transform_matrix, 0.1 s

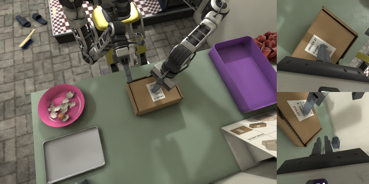R 427 -123 944, 90 -11 -43, 41 -17 90, 12. L 496 -29 889, 11 -36 -93, -96 -29 0, 0. Base. Camera 674 -220 1498, -30 18 -94, 41 91 4
right matrix: 0.171 0.411 0.896 0.427 0.980 -0.169 -0.110 -0.123 0.106 0.896 -0.431 0.944; gripper: 0.012
left matrix: 0.269 -0.957 0.109 0.496 -0.885 -0.290 -0.364 -0.029 0.380 0.001 -0.925 0.889; gripper: 0.000
base: 0.000 0.000 0.000

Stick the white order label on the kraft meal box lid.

right matrix: 0.098 0.564 0.820 0.434 0.982 -0.191 0.014 -0.164 0.164 0.803 -0.572 0.950
left matrix: 0.269 -0.957 0.108 0.496 -0.885 -0.290 -0.363 -0.029 0.379 0.002 -0.925 0.883
